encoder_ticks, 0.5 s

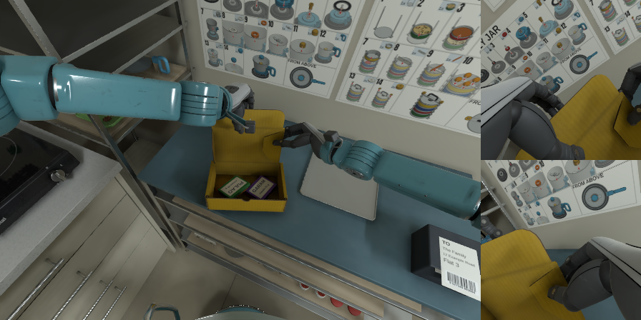R joints 49 46 -72 92 31 -10 108, 550 -103 154, 14 90 -42, 98 -19 -9, 0, tips 15 39 123, 21 54 125, 3 55 124. L joints 95 21 -108 98 30 -50 92, 564 -11 227, 25 -20 -95, -91 28 -30, 58, tips 15 -10 125, 21 -83 125, 4 -83 125. Torso joints 390. Base. Head 0 52. Camera 117 0 619, 62 0 -79, 0 -100 0
2611,2566,1224,3097,2406,1932,3273,0,15,39,123,21,54,125,3,55,124,3126,2285,819,3157,2388,1477,3091,58,15,-10,125,21,-83,125,4,-83,125,390,0,0,2048,2048,2640

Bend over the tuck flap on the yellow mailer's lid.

2407,2496,1476,3174,2199,1754,3348,0,22,62,112,20,41,119,5,44,117,3122,2258,822,3052,2459,1539,3072,58,15,-10,124,21,-83,125,4,-83,125,391,0,0,2048,2050,2640
